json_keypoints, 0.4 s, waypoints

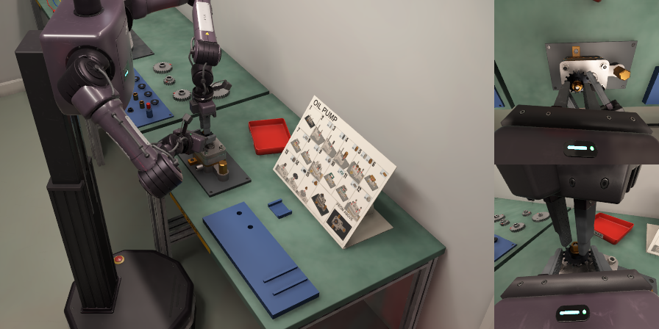R 336 127 97, 47 80 -37, 86 -50 0, 54. L 337 130 125, 0 0 -100, 40 -92 0, 26. Base. Camera 490 -1447 1256, 0 77 -63, 100 0 0
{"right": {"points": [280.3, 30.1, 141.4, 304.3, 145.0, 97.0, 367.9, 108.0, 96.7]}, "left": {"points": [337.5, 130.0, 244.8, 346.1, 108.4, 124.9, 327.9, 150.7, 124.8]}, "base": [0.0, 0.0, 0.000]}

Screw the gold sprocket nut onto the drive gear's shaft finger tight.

{"right": {"points": [280.4, 30.6, 141.2, 308.6, 142.9, 96.5, 363.7, 111.0, 96.3]}, "left": {"points": [337.5, 129.8, 245.6, 359.9, 124.4, 125.6, 314.8, 133.9, 125.6]}, "base": [0.0, -0.1, 0.000]}
